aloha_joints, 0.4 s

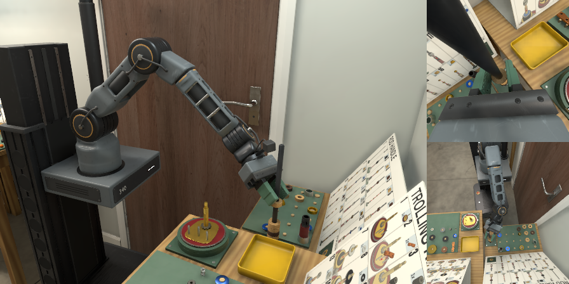R joints -2 40 96 -101 29 -56, 678 -72 164, 69 -45 -56, -55 -84 0, 30. Torso joints 430. Base. Camera 761 -742 567, -33 87 -37, 93 36 1
[-0.028, 0.690, 1.678, -1.769, 0.504, -0.976, 0.32, 0.430, 0.000, 0.000, 0.000]

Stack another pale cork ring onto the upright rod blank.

[-0.031, 0.794, 1.670, -1.927, 0.532, -0.791, 0.47, 0.430, 0.000, 0.000, 0.000]
